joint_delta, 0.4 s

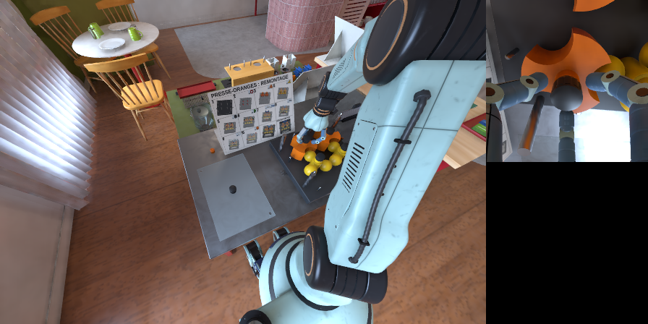R joints 35 20 109 8 44 164, 365 -260 937, 1 0 -100, -91 41 -1, 46, tips 0 -31 146, 27 16 146, -27 15 146. Torso joints 255. Base. Camera 37 183 1489, 49 -21 -85, -38 -92 0

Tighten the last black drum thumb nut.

R499500500495500274501t500500500i500501500m500500500 B500500500
